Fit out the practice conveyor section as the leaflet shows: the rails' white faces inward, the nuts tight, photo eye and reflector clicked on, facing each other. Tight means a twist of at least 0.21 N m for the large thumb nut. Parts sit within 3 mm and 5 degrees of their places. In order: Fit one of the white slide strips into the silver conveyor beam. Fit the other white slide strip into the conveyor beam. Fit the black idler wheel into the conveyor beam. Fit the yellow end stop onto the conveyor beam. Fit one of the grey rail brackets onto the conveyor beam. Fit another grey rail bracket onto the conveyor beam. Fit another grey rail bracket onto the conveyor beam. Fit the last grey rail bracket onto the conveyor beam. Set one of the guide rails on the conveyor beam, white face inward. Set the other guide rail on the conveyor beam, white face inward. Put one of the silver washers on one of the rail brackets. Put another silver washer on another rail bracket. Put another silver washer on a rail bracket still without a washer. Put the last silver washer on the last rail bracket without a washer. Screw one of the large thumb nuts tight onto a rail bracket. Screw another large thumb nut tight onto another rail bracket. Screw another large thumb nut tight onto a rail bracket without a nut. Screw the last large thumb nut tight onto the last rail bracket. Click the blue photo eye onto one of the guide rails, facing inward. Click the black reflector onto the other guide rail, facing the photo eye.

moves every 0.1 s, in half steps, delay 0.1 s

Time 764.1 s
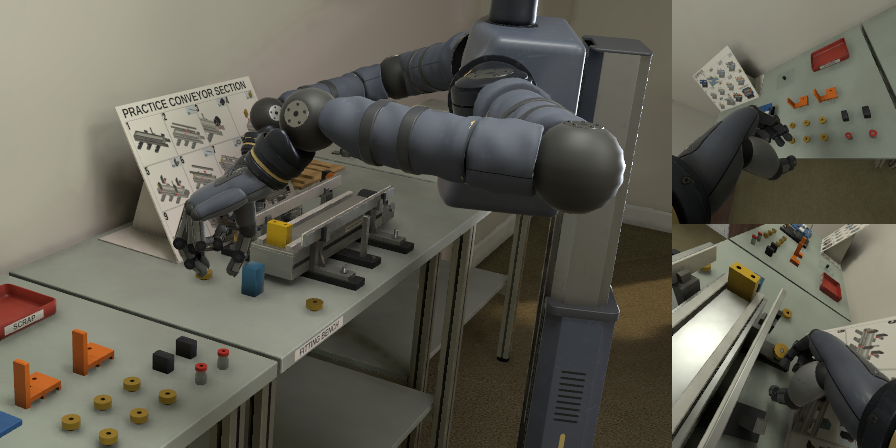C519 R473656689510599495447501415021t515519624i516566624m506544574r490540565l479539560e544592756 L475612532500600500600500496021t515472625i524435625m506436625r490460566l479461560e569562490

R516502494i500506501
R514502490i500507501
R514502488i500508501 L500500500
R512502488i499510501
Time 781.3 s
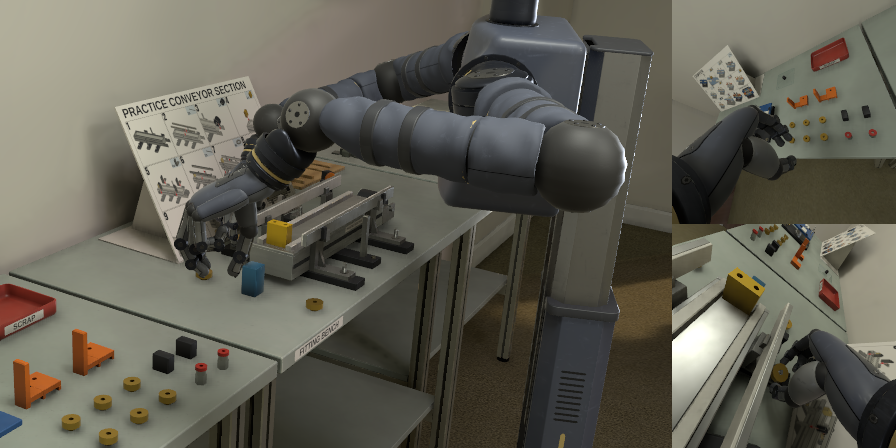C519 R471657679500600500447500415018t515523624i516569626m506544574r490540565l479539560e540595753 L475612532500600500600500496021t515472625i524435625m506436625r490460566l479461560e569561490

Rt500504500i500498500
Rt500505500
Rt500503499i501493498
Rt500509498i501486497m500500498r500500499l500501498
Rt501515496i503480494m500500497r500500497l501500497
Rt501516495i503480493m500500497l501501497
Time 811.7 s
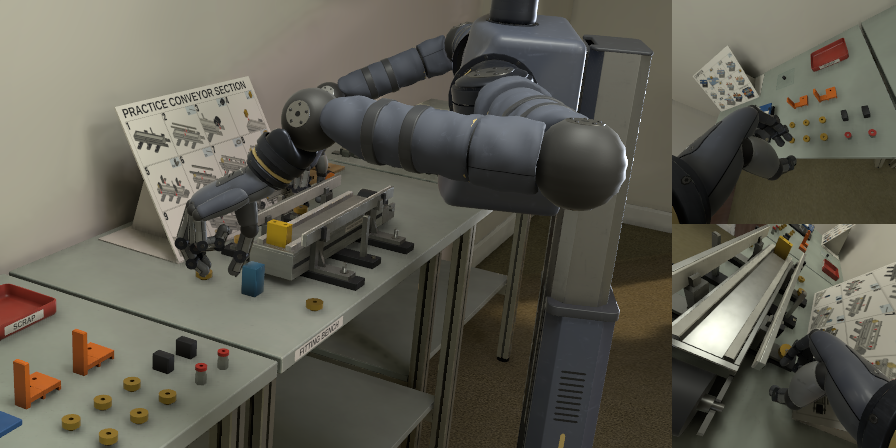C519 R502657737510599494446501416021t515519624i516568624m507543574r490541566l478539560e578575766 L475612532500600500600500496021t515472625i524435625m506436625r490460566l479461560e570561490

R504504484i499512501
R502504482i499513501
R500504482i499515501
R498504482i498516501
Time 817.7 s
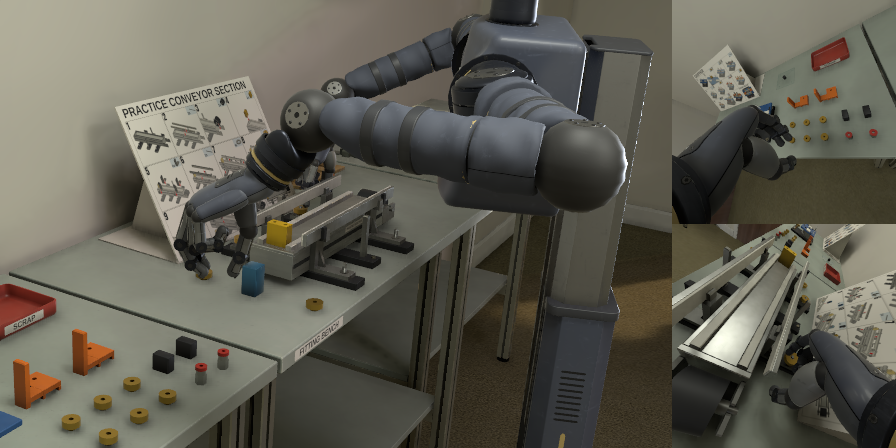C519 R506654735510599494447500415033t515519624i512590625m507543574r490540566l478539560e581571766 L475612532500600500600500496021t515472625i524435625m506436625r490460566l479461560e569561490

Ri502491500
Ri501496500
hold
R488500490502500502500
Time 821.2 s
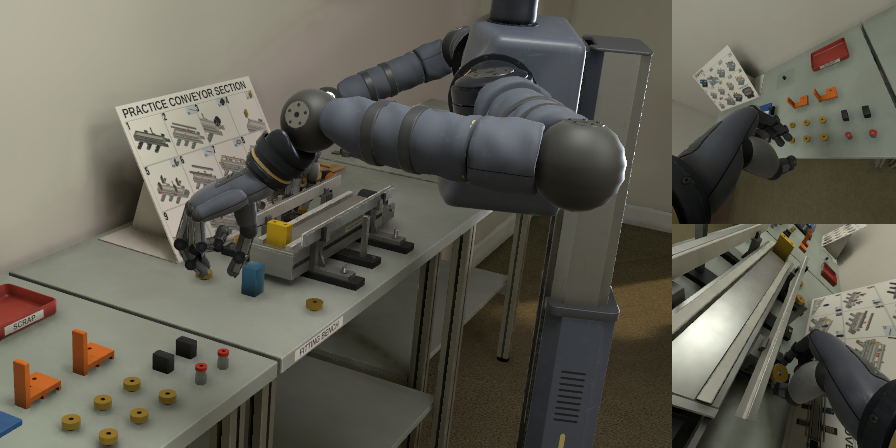C519 R496657728500600500447500415012t515527624i516564626m507544567r491540559l479540554e577577766 L475612532500600500600500496021t515472625i524435625m506436625r490460566l479461560e569561490

Rm500500497l500501498
Rm500501498r499501499
hold
hold
Rm500501499r500501499l500501499
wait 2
Rt502515496i502485495m500500501r500500501l500500501
Rt500500499i500500499m500499502r500499502l500499502
Rt499495500i500505500m500499503r500499503
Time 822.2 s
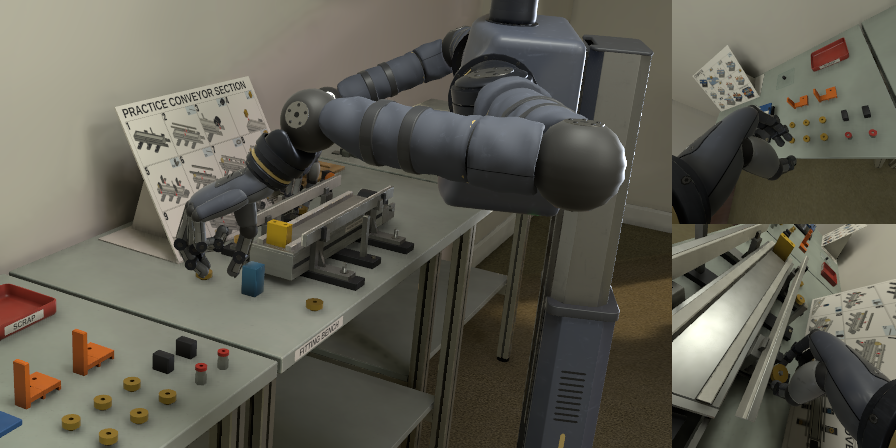C519 R496657728500600500447500415013t515527624i516564626m507545563r490543556l478542551e577577766 L475612532500600500600500496021t515472625i524435625m506436625r490460566l479461560e569561490

Rt495496500i505504500m500500503l501499502
Rt489500500i511500500r500500502
Rt485505500i514494500m500500502r500500502l501500502
Rt487508500i512492500m500500502
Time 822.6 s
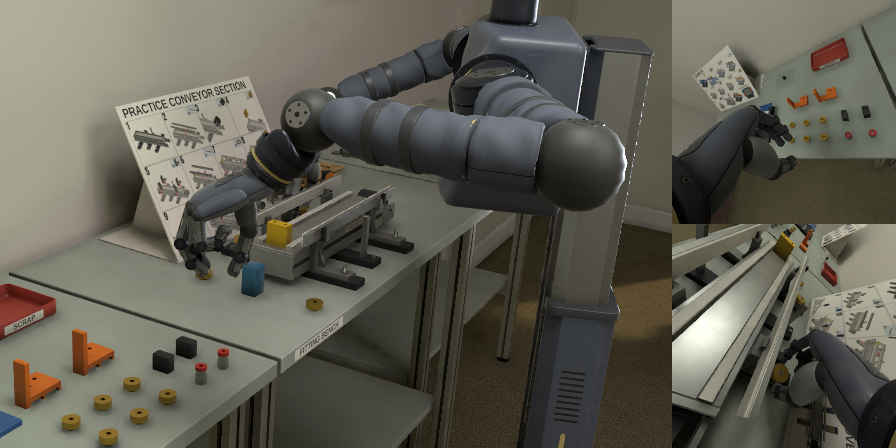C519 R497657728500600500447500415018t510523624i521568626m507545566r490541559l478541554e577577766 L475612532500600500600500496021t515472625i524435625m506436625r490460566l479461560e569561490

Rt495510500i504491499
Rt506513499i496487497r500500501l500500501
Rt513516498i490483495m500500501
Rt516510499i492486496
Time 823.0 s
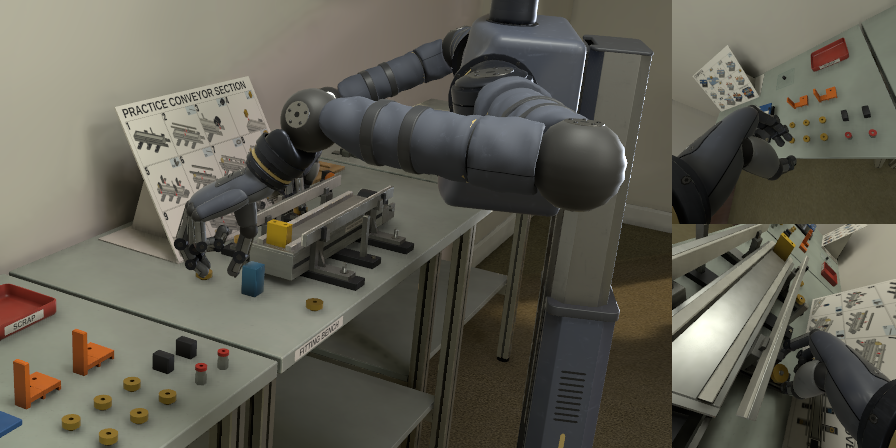C519 R497657728500600500447500415005t499532624i532559625m507545568r490541561l479541555e577577766 L475612532500600500600500496021t515472625i524435625m506436625r490460566l479461560e569561490

Ri492487495
Rt515510498m500500501r500500501
Rt515512497i492486494
Rt516513496i492486493
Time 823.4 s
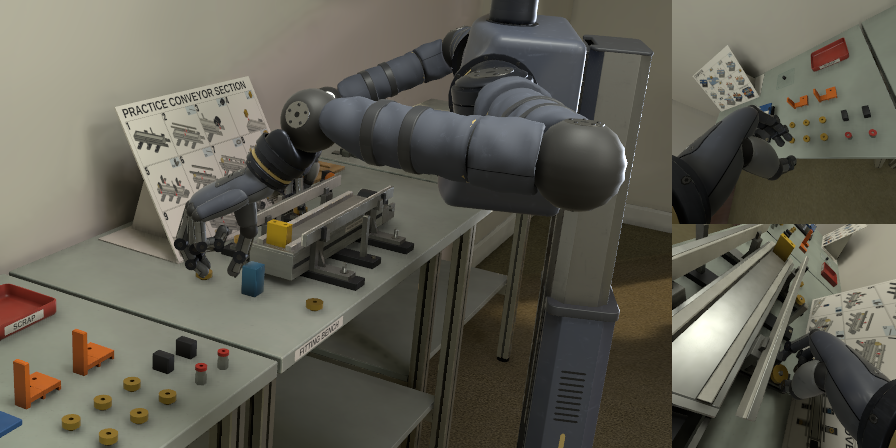C519 R497657728500600500447500415004t502533624i529558626m507545569r490541562l478541556e577577766 L475612532500600500600500496021t515472625i524435625m506436625r490460566l479461560e569561490

Rt517513495i492486493l500500501
Rt518514495i493485493
Rt518516495i494484494
Ri495484494
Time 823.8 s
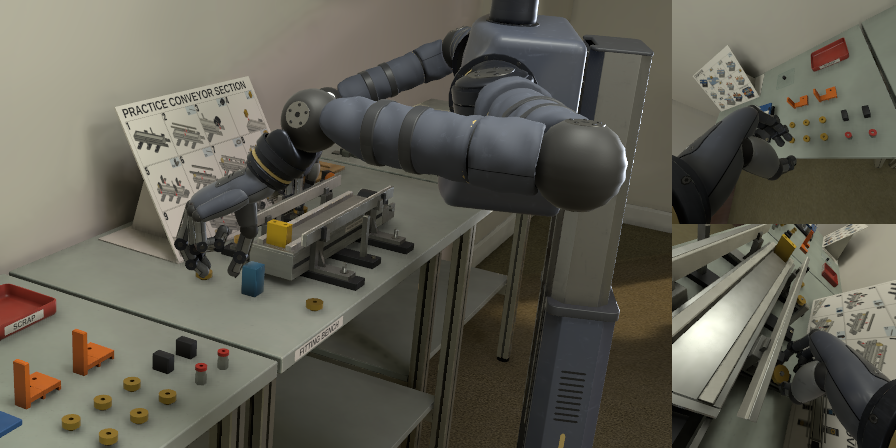C519 R497657727500600500447500415007t503530623i523561626m507545569r490542562l478541556e577577766 L475612532500600500600500496021t515472625i524435625m506436625r490460566l479461560e569561490

Rt513497501i493502500
Rt512495501i495504500
Rt511495501i497505500
Rt502497500i502503499
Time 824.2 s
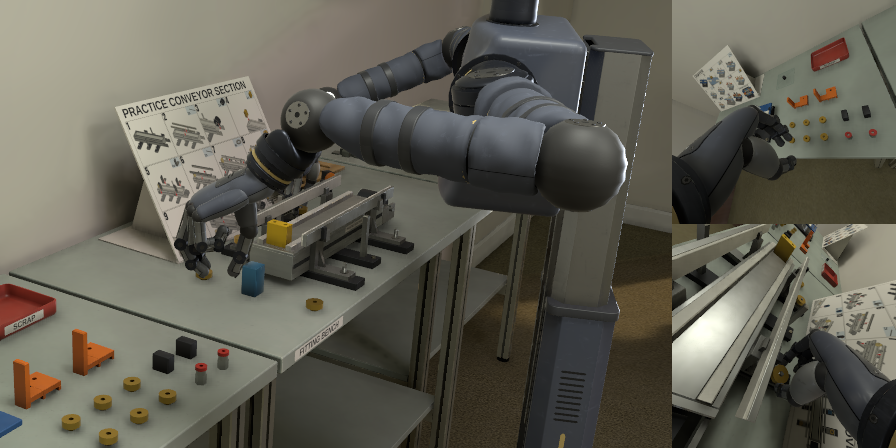C519 R496657728500600500447500415015t512525624i515566626m507545569r490542562l478541557e577577766 L475612532500600500600500496021t515472625i524435625m506436625r490460566l479461560e569561490

R502500500t492500500i509501500
Rt485504500i514496500
Rt484508500i515492500
Rt491509500i509491500
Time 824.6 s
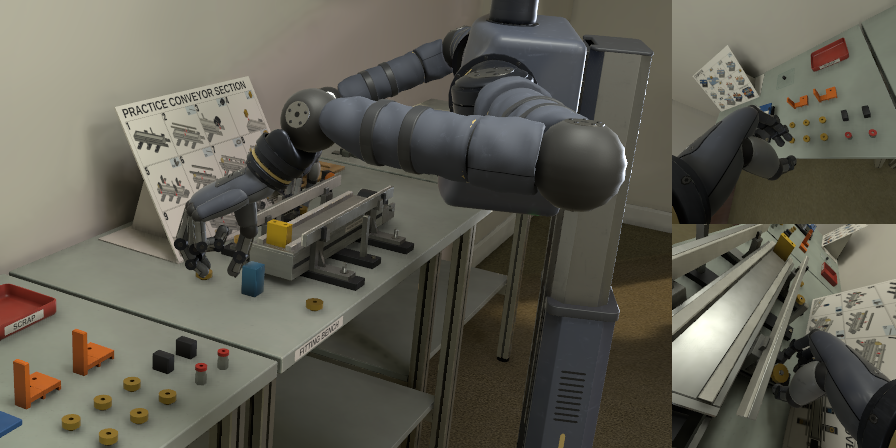C519 R497657728500600500447500415017t508524624i524568626m507545570r490542562l478541557e577577766 L475612532500600500600500496021t515472625i524435625m506436625r490460566l479461560e569561490

Rt502512499i500489498
Rt511515498i492484495
Rt514516497i490482493
Rt515511499i491486495
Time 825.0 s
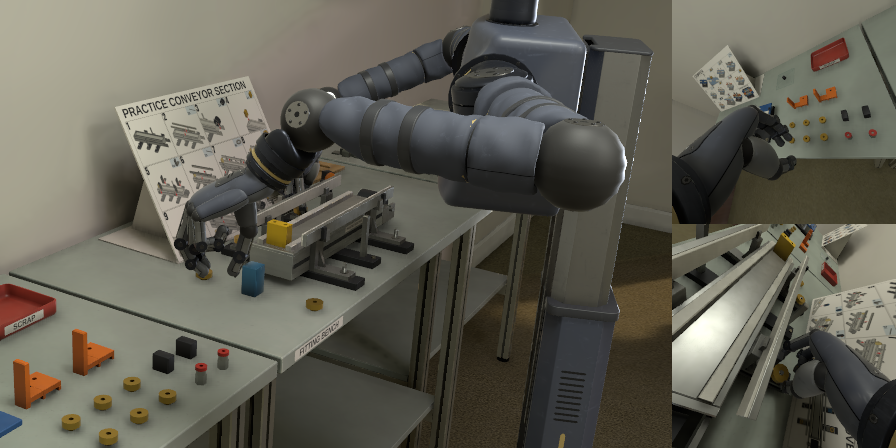C519 R497657728500600500447500415003t501533624i532558626m507545570r490542562l478541557e577577766 L475612532500600500600500496021t515472625i524435625m506436625r490460566l479461560e569561490

Rt515511498
Ri490486494
Rt516512496i491485493
R500500500t516514496i491485493
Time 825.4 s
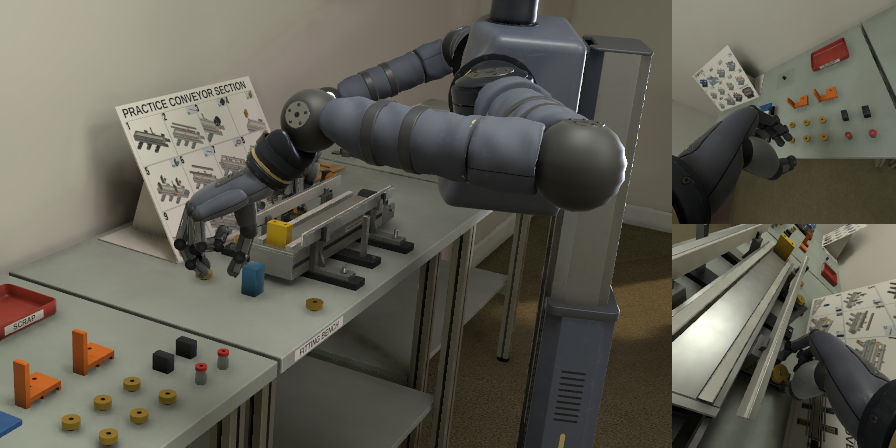C519 R497657728500600500447500415005t503532624i529559626m507545570r490542562l478541557e577577766 L475612532500600500600500496021t515472625i524435625m506436625r490460566l479461560e569561490

Rt516515495
Rt516516494i493484493
Rt517517494
hold
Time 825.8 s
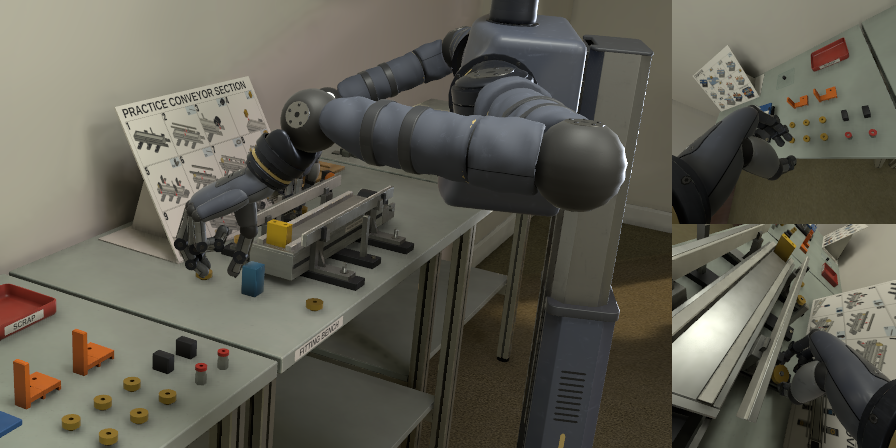C519 R497657727500600500447500415009t505529623i520563626m507545570r490542562l478541557e577577766 L475612532500600500600500496021t515472625i524435625m506436625r490460566l479461560e569561490

R500498504t512497501i496502500
Rt512494501i497505500
Rt509495501i498505500
Rt498498500i506502500
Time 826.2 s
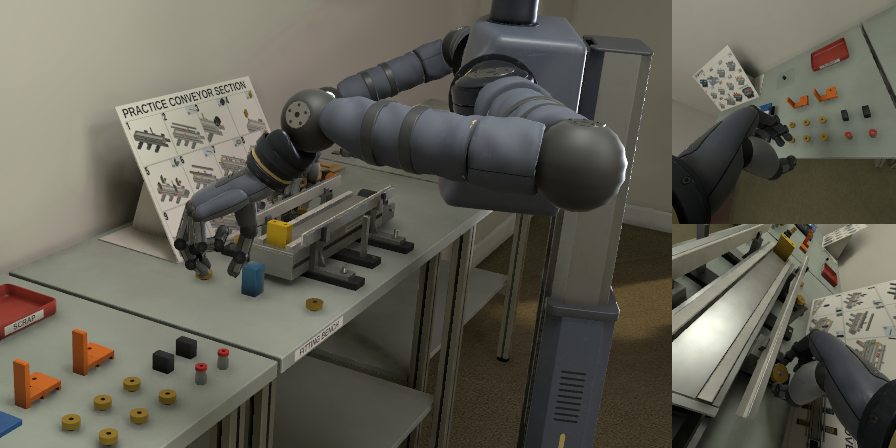C519 R497657728500600500447500415017t515524624i515567626m507545570r490542562l478541557e577577766 L475612532500600500600500496021t515472625i524435625m506436625r490460566l479461560e569561490

Rt487502500i512498500
R500500498t484507500i516493500
Rt487509500i511491500
Rt497511500i503490499
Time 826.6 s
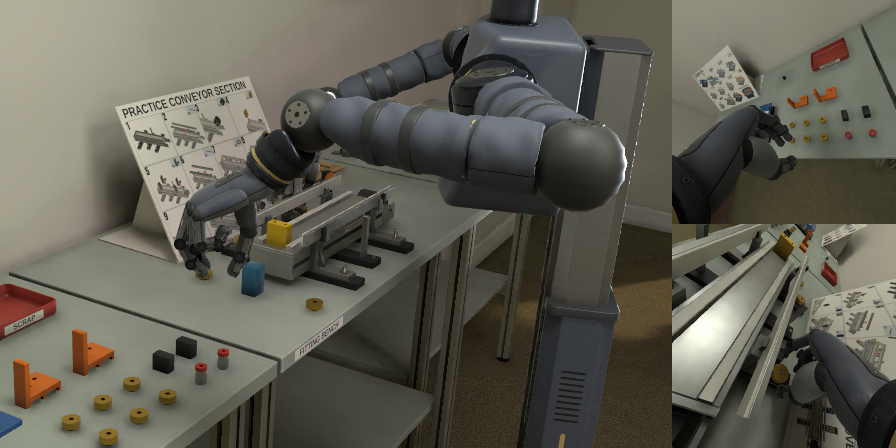C519 R497657728500600500447500415013t502526625i530564626m507545570r490542562l478541557e577577766 L475612532500600500600500496021t515472625i524435625m506436625r490460566l479461560e569561490

Rt507514499i494486497
Rt514516497i491483494
Rt516511499i492486495
hold
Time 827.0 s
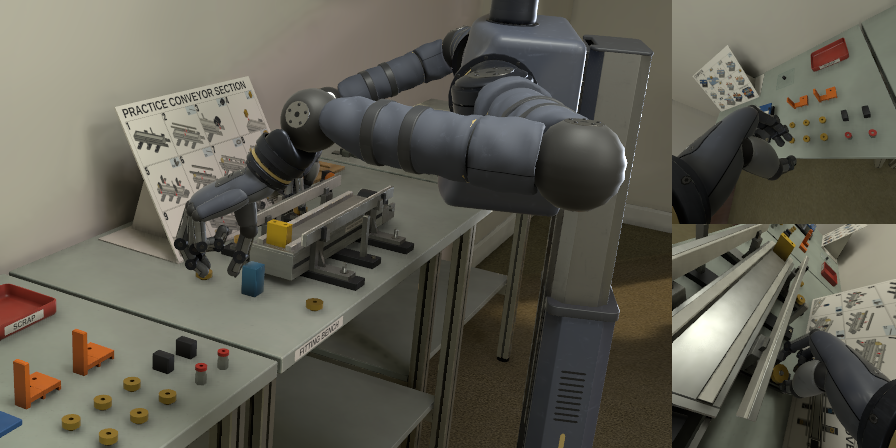C519 R497657728500600500447500415004t501533625i531558626m507545570r490542562l478541557e577577766 L475612532500600500600500496021t515472625i524435625m506436625r490460566l479461560e569561490

Rt514511498i491486494
Rt514513497
Rt515513496i492485493
Rt515514496i493485493
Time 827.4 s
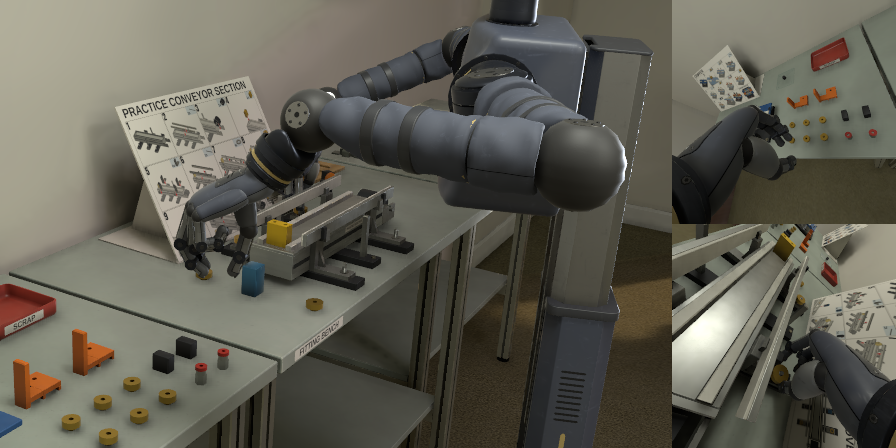C519 R497657727500600500447500415006t503531625i527560626m507545570r490542562l478541557e577577766 L475612532500600500600500496021t515472625i524435625m506436625r490460566l479461560e569561490

Rt516515495
hold
R500498502i496484494
Rt506498501i497502500
Rt505495501i499505500
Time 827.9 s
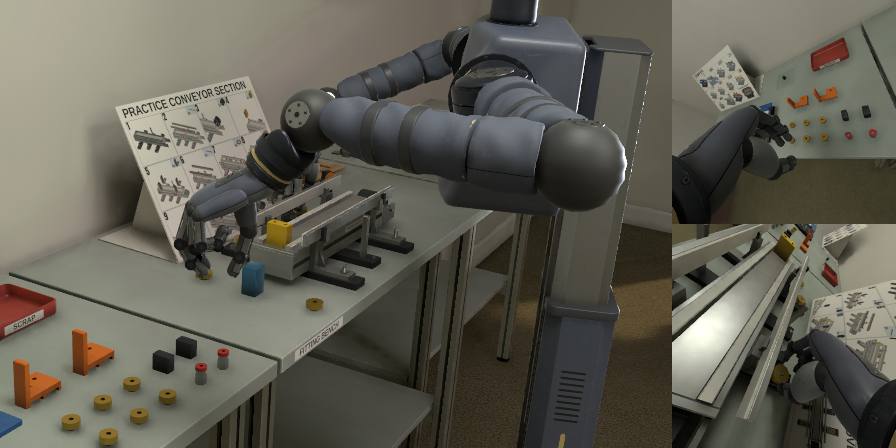C519 R497657727500600500447500415009t505529624i523562626m507545570r490542562l478541557e577577766 L475612532500600500600500496021t515472625i524435625m506436625r490460566l479461560e569561490

Rt504494501i500505500
Rt499497500i503502500
Rt493501500i506499500
Rt490505500i509495500
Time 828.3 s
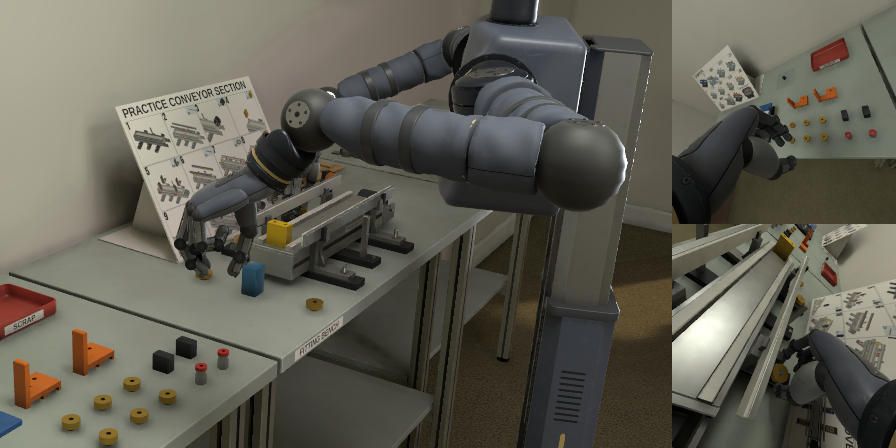C519 R497657728500600500447500415017t509524625i522567626m507545570r490542562l478541557e577577766 L475612532500600500600500496021t515472625i524435625m506436625r490460566l479461560e569561490

Rt490507500i508493500
Rt496508500i504492499
Rt506512499i497489497
Rt513516498i491484495
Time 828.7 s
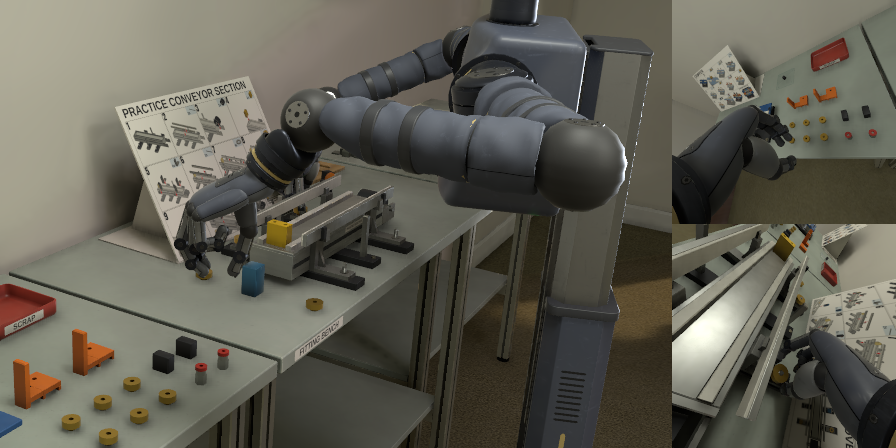C519 R497657728500600500447500415008t498530625i532560626m507545570r490542562l478541557e577577766 L475612532500600500600500496021t515472625i524435625m506436625r490460566l479461560e569561490

Rt514516497i490483494
Rt515510499i491486495
hold
Rt515511498
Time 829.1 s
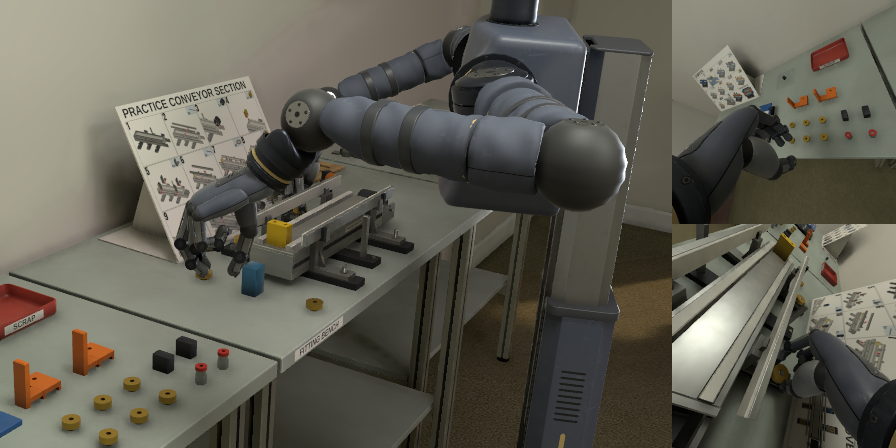C519 R497657728500600500447500415003t501533625i530558626m507545570r490542562l478541557e577577766 L475612532500600500600500496021t515472625i524435625m506436625r490460566l479461560e569561490

hold
Ri493486494
Rt514513497
hold
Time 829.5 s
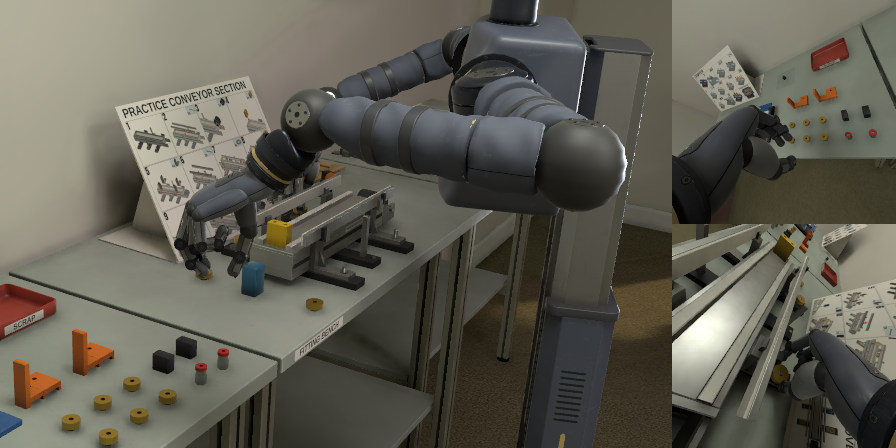C519 R497657728500600500447500415006t503531625i527560626m507545570r490542562l478541557e577577766 L475612532500600500600500496021t515472625i524435625m506436625r490460566l479461560e569561490

Rt514514497
Ri495485494
Rt500498500i501502500
Rt498496500i503504500
hold
Rt497499500i504500499
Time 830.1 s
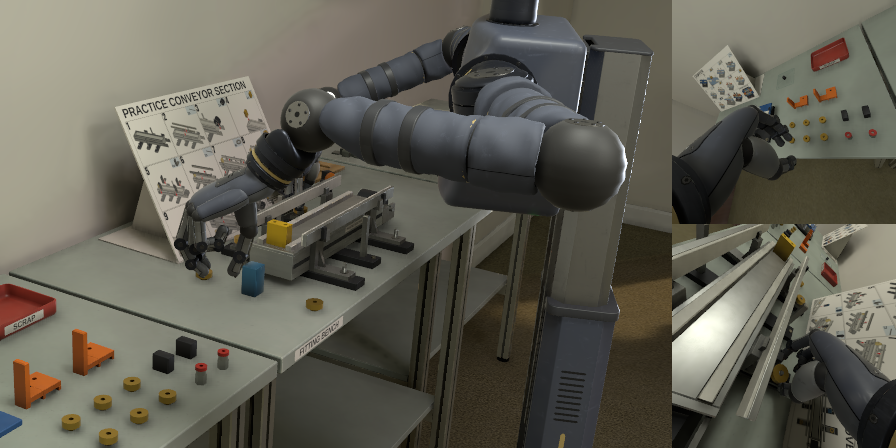C519 R497657728500600500447500415011t503528624i528564626m507545570r490542562l478541557e577577766 L475612532500600500600500496021t515472625i524435625m506436625r490460566l479461560e569561490

Rt496502500i504498500
Rt495504500i504496500
Rt498505500i502496500
Rt504508500i497492499
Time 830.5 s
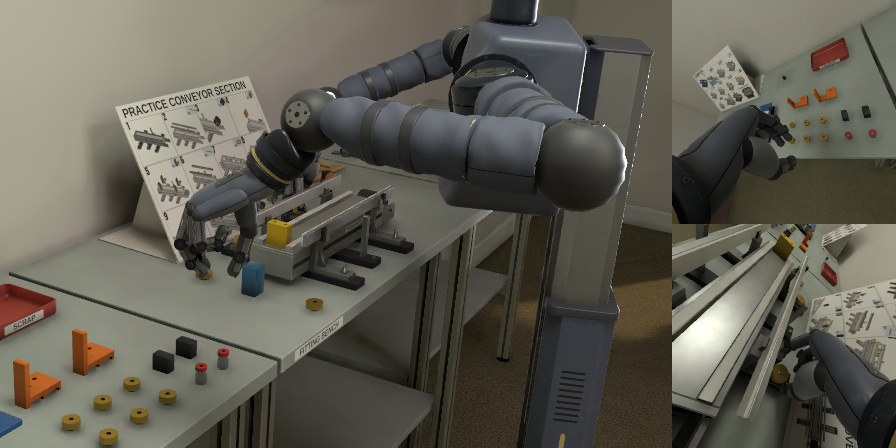C519 R497657728500600500447500415008t498530624i532561626m507545570r490542562l478541557e577577766 L475612532500600500600500496021t515472625i524435625m506436625r490460566l479461560e569561490

Rt511513499i492486496
Rt514516498i490483494
Rt516511499i491486495
Ri492486495
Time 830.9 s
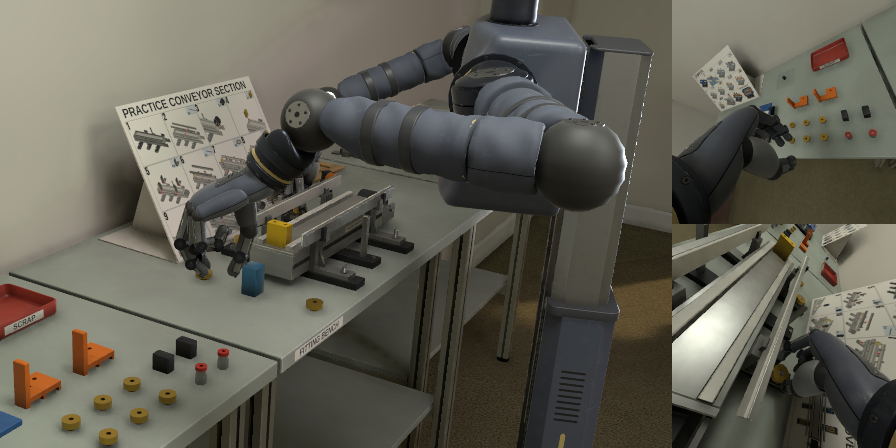C519 R497657728500600500447500415003t501533625i531558626m507545570r490542562l478541557e577577766 L475612532500600500600500496021t515472625i524435625m506436625r490460566l479461560e569561490

Rt515511499i493486495
Ri494486495
hold
hold
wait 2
